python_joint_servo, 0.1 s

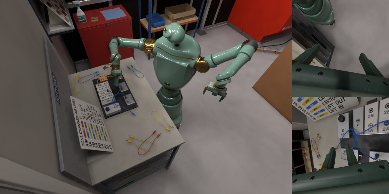R joints 88 78 -70 122 -119 74 -124, 505 -306 1060, 55 29 -79, -35 -77 -53, 28. L joints 24 137 -13 128 163 -92 43, 284 392 1118, -14 -3 -99, 1 100 -3, 110. Torso joints 303. Base. Camera 1112 326 2020, -52 -30 -80, -51 86 0
right.servo_j([1.532, 1.360, -1.218, 2.127, -2.071, 1.293, -2.167])
right.gripper.move(0.028)
left.servo_j([0.421, 2.386, -0.233, 2.225, 2.843, -1.609, 0.754])
left.gripper.move(0.110)
torso.move(0.303)
base.move(0.000, 0.000, 0.000)

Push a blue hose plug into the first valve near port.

right.servo_j([1.583, 1.183, -1.248, 2.026, -2.042, 1.390, -1.902])
left.servo_j([0.423, 2.387, -0.234, 2.225, 2.845, -1.610, 0.753])
